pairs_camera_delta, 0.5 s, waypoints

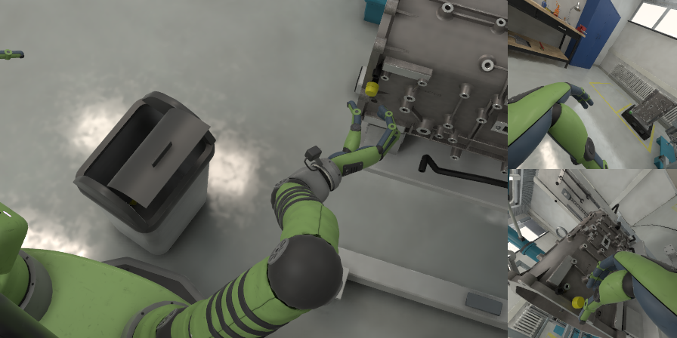R 220 -114 1585, 20 -81 54, 98 19 -7, 45, tips 15 11 146, 23 71 144, 6 71 144. L -562 -294 1780, 61 -41 67, 72 64 -27, 118, tips 15 27 141, 23 -110 144, 6 -110 144. Camera 2358, 0 -36 -93

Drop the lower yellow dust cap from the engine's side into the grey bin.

R: position x=+13 y=-36 z=+21 grip=-1 thumb thumb_x=+0 thumb_y=+0 thumb_z=+0 index index_x=+0 index_y=+0 index_z=+0 middle middle_x=+0 middle_y=+0 middle_z=+0 | L: position x=+0 y=+0 z=+0
